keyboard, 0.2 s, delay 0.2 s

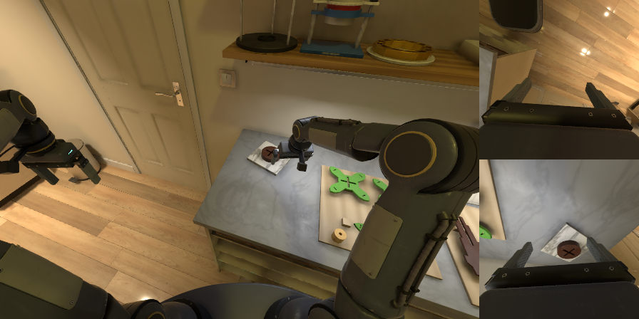R 194 532 518, -2 94 34, -100 0 -5, 110. L -473 419 334, 0 100 0, -100 0 -3, 110. Base. Camera 1521, 0 71 70, 100 0 0

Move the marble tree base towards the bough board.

R> a16 f7 w32 i2 q1
